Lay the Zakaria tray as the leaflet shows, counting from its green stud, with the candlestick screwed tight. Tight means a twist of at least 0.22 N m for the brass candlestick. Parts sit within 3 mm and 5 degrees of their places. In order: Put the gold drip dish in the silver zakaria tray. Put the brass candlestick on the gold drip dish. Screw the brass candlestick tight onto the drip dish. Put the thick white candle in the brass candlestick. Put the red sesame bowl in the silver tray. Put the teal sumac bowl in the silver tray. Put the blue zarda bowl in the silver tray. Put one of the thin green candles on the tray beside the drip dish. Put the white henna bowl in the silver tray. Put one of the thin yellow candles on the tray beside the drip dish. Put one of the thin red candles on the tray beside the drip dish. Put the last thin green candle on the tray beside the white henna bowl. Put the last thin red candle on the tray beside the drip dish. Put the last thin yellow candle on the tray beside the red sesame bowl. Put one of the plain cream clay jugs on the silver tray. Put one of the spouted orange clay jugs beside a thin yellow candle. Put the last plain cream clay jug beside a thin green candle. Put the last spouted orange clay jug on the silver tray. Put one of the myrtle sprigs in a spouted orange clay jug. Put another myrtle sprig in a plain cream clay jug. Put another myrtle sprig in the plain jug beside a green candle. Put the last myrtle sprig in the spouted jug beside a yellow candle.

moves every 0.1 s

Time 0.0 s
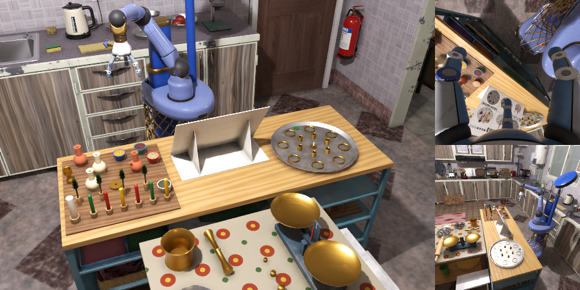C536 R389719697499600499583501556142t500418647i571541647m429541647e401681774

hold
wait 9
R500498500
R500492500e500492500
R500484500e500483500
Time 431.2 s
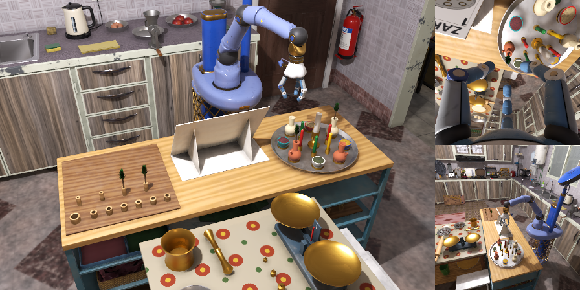C536 R577719634503600491600498507052t500466646i529517647m471517647e530658708

R462494476499500501500
R471495482
R482496489
R493499496500500501500
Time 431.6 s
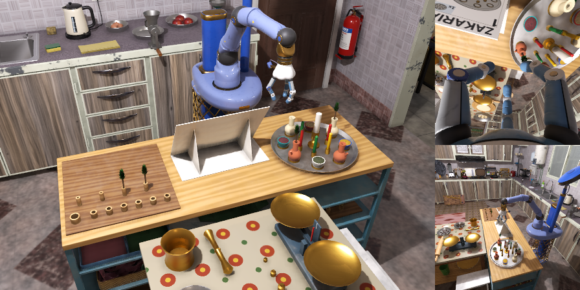C536 R566717627502600490600499508052t500466646i529517647m471517647e526658705

R499500499
hold
hold
B500497500
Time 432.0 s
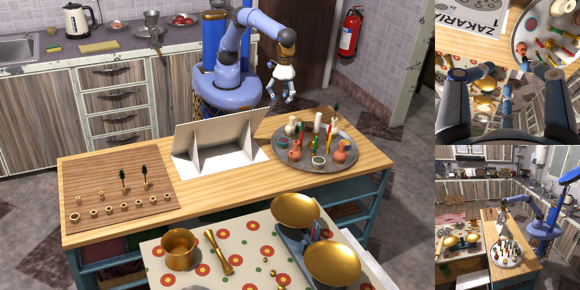C536 R566717627501600490600499507052t500466646i529517647m471517647e526659705

B500490500
B500481500
B500471500
B500462500
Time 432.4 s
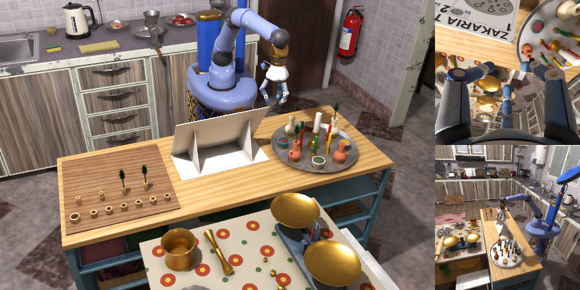C536 R557717624501600490600500507052t500466646i529517647m471517647e518659702

B500455501
B500450501
B500445500
B499443500
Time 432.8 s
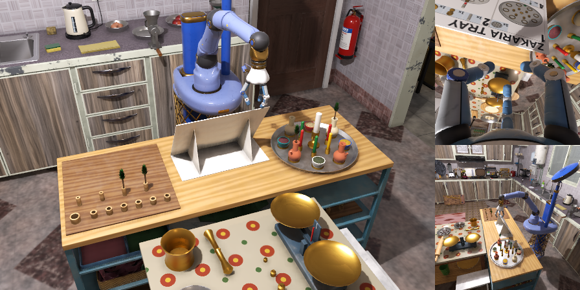C536 R536717617501600490600500508052t500466646i529517647m471517647e498659695

B499443500
B500445500
B500447501
B500452501
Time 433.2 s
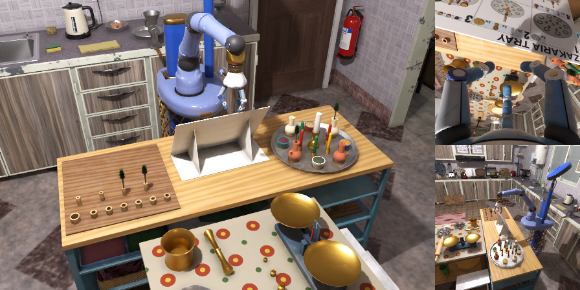C536 R513717609501600490600499508052t500466646i529517647m471517647e476659688

B500459500
B500467500
B500475500
B500485500
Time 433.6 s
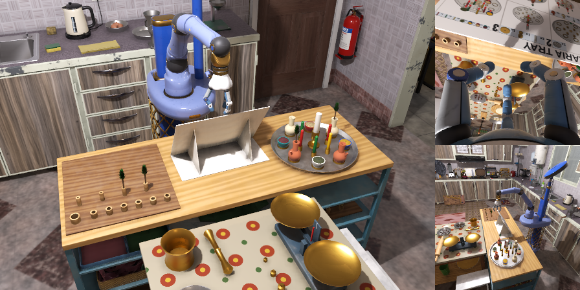C536 R501717605501600490600499508052t500466646i529517647m471517647e462659683

hold
hold
hold
hold
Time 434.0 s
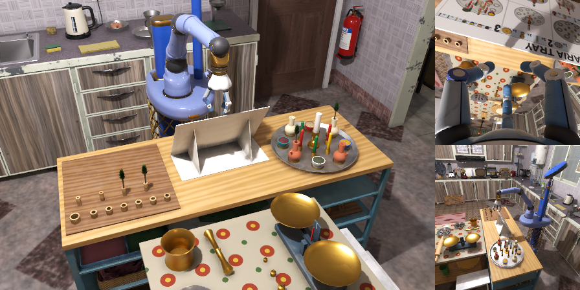C536 R501717605501600490600499508052t500466646i529517647m471517647e460659682

hold
hold
R493502493
R485504485
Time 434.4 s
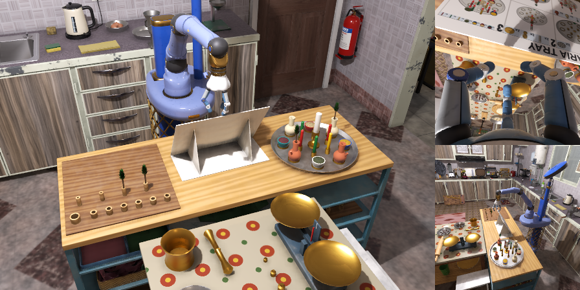C536 R499717603501600490600500508052t500466646i529517647m471517647e460659682

R477506478
R471508473
R465511470
R462513469
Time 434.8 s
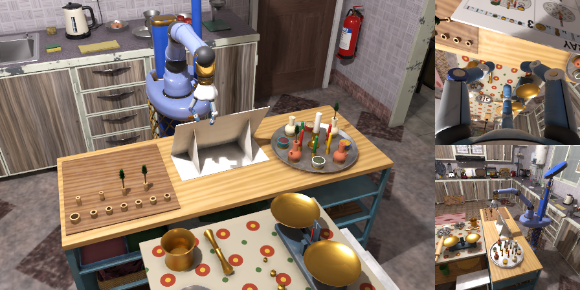C536 R486722591501600491600499508052t500466646i529517647m471517647e457665674

R459514470499500501500
R458515473
R457516475
R456517477
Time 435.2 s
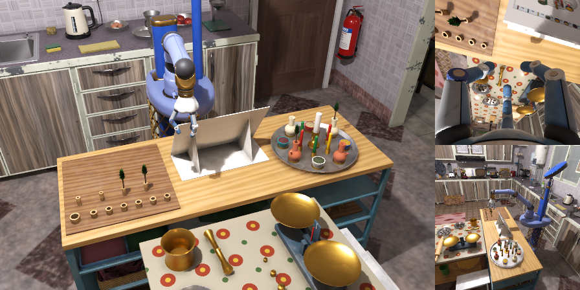C536 R467728580501600490600500508052t500466646i529517647m471517647e451673666

R456518480
R456519484
R455520487499501501500
R455521489
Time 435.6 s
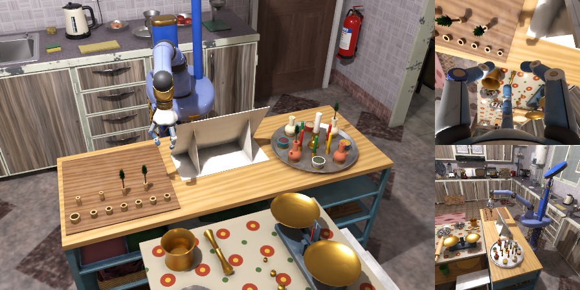C536 R447737573500599490600501507052t500466646i529517647m471517647e443680661

R455522492
R455524495
R460531498500500501500
R468538499
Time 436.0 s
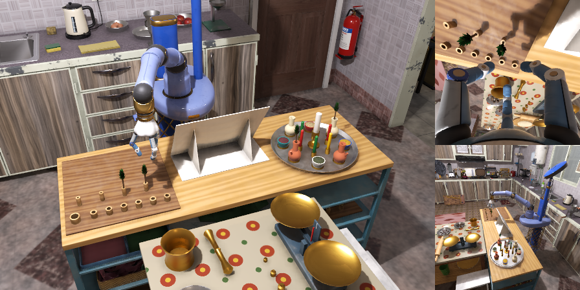C536 R429750572500600490600501507052t500466646i529517647m471517647e434684659

R478545499
R487546499
R494541500
R498533500
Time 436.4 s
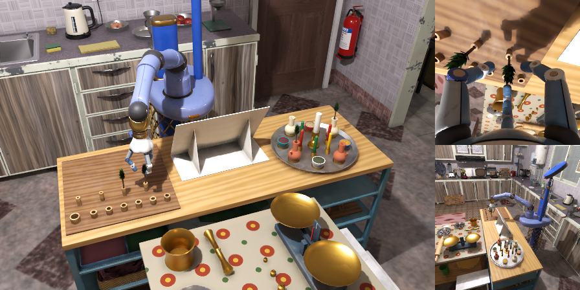C536 R424768571499600490600501507052t500466646i529517647m471517647e430689658

R500523501
R500514500
R500506500
hold
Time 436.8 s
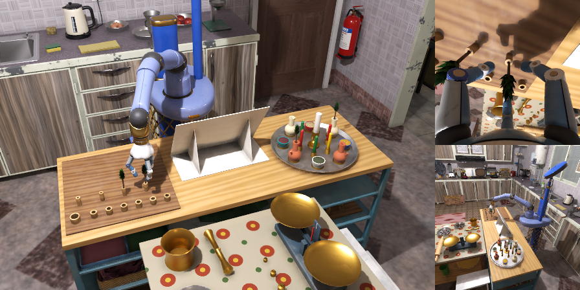C536 R424774571499599490600502507052t500466646i529517647m471517647e429691657

hold
R500505501t500502500i498498500m503499500
R500511502499500500500t500508500i493496500m508496500
R500511502t500511500i490494500m511494500
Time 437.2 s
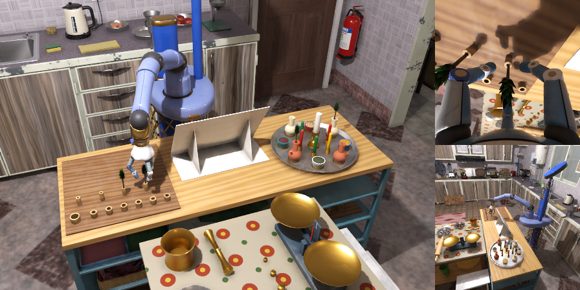C536 R424777572499599489600502507043t500471646i526515647m475515647e429691657

R500507501t500511500i490494500m511494500
Rt500502500i497498499m504498499
Rt500506498i492496497m508495496
Rt500503500i497498500m502499500
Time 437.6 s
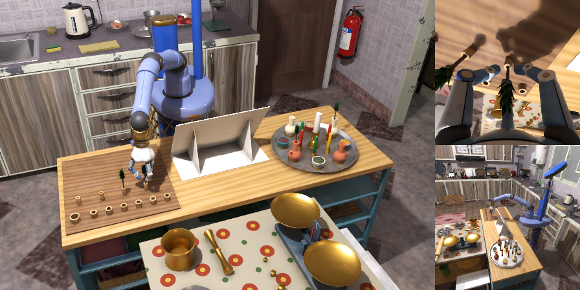C536 R424778572499599489600502507024t500479646i517510645m484509645e429692657

Rt500503499i497498499m504498499
Rt500504499i495497498m506497498
Rt500503501i498499501m501499501
Rm501499502
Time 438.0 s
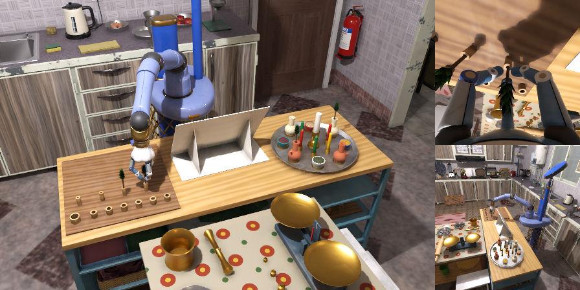C536 R424778572499599489600502507016t500483646i514508645m487508645e429691657

Rt500502501i499500502m500499502
Rt500504500i497498500m503498500
Rt500505500i496498500m505497500
Rt500505500i496498500
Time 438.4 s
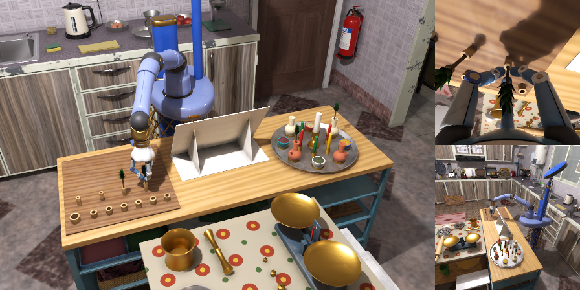C536 R424778572499599489600502507009t500487647i512507646m490506647e429691657

Rt500505500i496498500m504498500
Rt500505500i496498500m505497500
Rt500505500i496497500m505497500
Rt500499500i498499500m500500499
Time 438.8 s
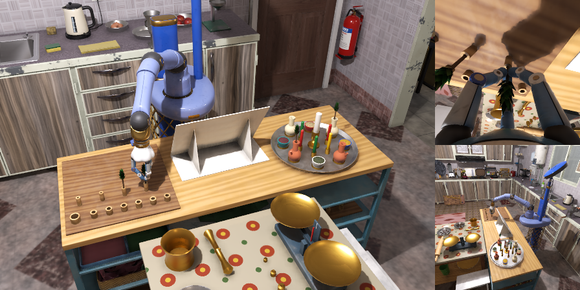C536 R424778572499599489600502507003t500491648i509505647m492505648e429691657

Rt500504498i496497497m506497496
Rt500507495i492495494m510494493
Rt500507496i493496495
Rm509495495
hold
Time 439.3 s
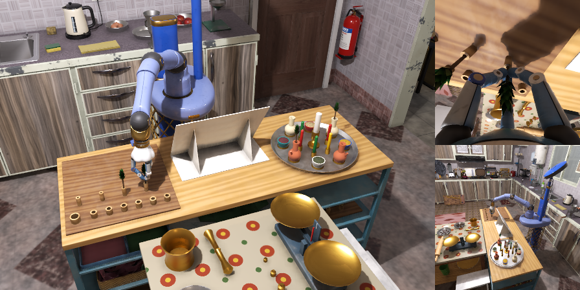C536 R424778572499599489600502507001t500491646i508505646m493504647e429692657

Rm508495495
hold
R500498500
R500492500
R500484501
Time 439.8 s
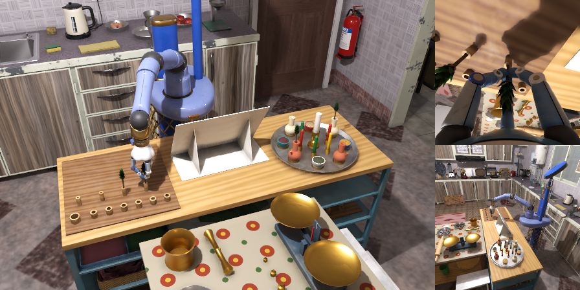C536 R424776572499599489600502507001t500491646i508505646m493504647e429691657

R500473501
R500463501
R501454504
R502450509t500507497i492496496m509494495
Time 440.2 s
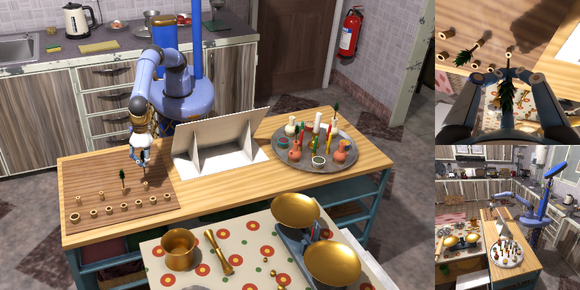C536 R424759573499599489600502507001t500491646i508505646m493504647e430685660

R503454522t500508496i491495495m510494494
R505462535501500500500t500509496i490494494m511493493
R507472545
R509481549
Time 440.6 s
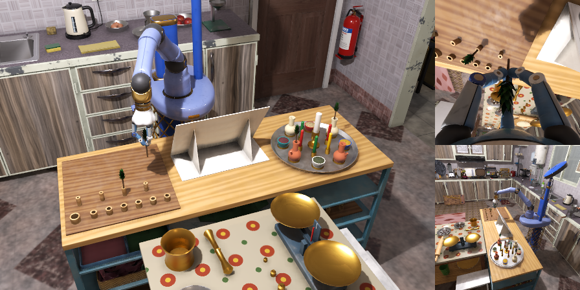C536 R427744589499599488600502507001t500492646i508505646m493504647e430667673

R512487551502500500500
R516490552
R523493549
R530494545
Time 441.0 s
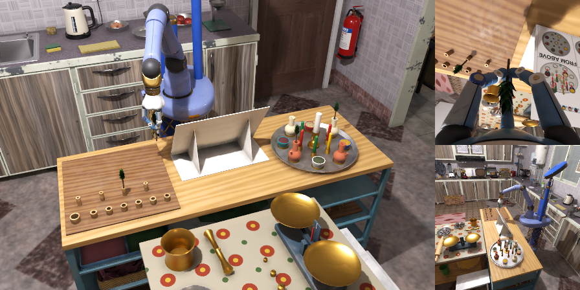C536 R435740610499599489600502507001t500492646i508505646m493504647e435652692

R537496539502500500500
R543498534
R546500529
R549500525
